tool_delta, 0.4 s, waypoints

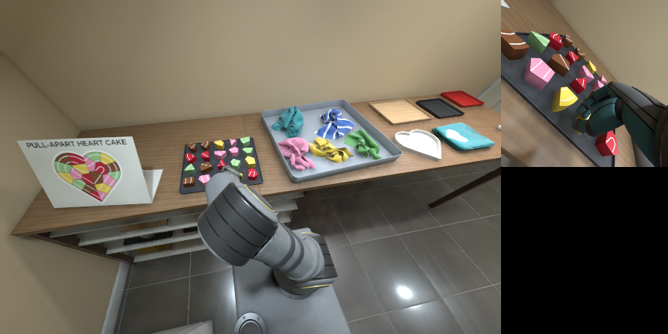R -102 627 419, -2 100 9, -18 -9 98, 12, tips 12 27 104, 18 52 105, 4 52 105. Base. Head -10 52. Camera 696, 0 79 62, 100 0 0

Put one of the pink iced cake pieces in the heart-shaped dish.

R547524445504500492512t500493500i500507500m500507500
